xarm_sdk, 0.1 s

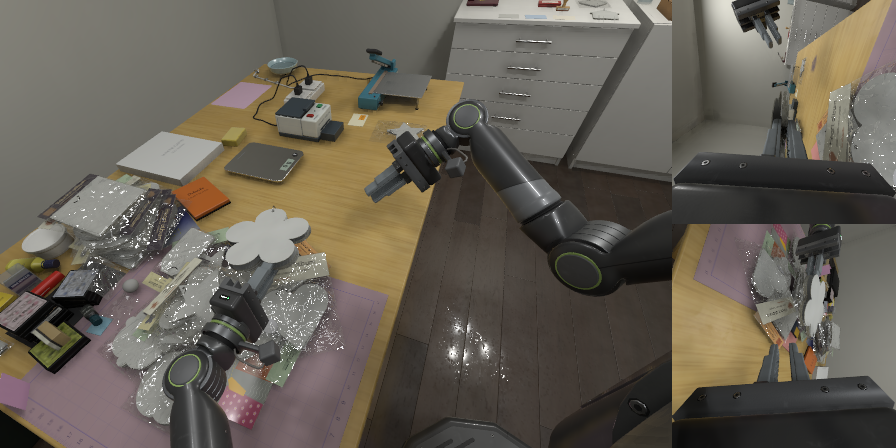R 570 34 936, 13 82 -56, 18 54 82, 14. L 517 272 894, 71 -70 -3, -7 -3 -100, 7. Camera 153 265 1352, 65 -22 -73, -39 -92 -6
right.set_servo_cartesian([569.6, 34.1, 936.5, 124.5, -4.5, 167.9])
right.set_gripper_position(106)
left.set_servo_cartesian([517.3, 271.8, 893.9, -91.7, -4.4, -134.3])
left.set_gripper_position(57)

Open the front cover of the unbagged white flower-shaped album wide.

right.set_servo_cartesian([571.1, 42.2, 933.5, 124.5, -4.5, 167.9])
left.set_servo_cartesian([536.1, 222.8, 896.6, -90.5, -3.7, -137.4])
left.set_gripper_position(47)
